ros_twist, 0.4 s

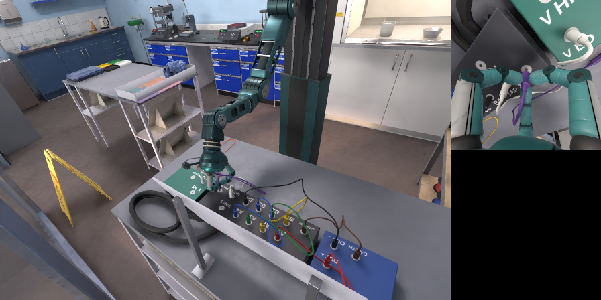R 625 142 903, 0 5 -100, -88 -47 -3, 13, tips 0 -15 136, 13 7 137, -14 8 137. Base. Camera 939 643 1503, -47 -64 -60, -74 66 -12

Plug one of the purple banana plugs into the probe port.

twist: {linear: {x: 0.000, y: 0.000, z: 0.000}, angular: {x: 0.00, y: 0.00, z: 0.00}}
gripper: {position: 0.000}
thumb: {thumb_x: 0.000, thumb_y: 0.012, thumb_z: -0.009}
index: {index_x: -0.018, index_y: -0.010, index_z: -0.013}
middle: {middle_x: 0.018, middle_y: -0.009, middle_z: -0.013}
cmd_vel: {linear: {x: 0.000, y: 0.000}, angular: {z: 0.000}}
